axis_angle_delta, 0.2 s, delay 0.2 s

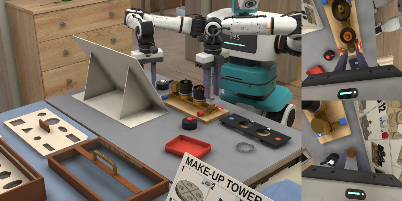R 438 -251 32, 0 0 -100, 77 -63 0, 35. L 461 76 91, 0 0 -100, -95 31 0, 34. Base. Camera 1863 887 791, -72 -57 -41, -61 79 -3

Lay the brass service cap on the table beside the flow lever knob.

right position: 0.0 0.0 0.0; rotation: -0.14 0.94 0.31 0.1; gripper: 5.2
left position: 0.1 0.0 -2.1
base: 0.0 0.0 0.0
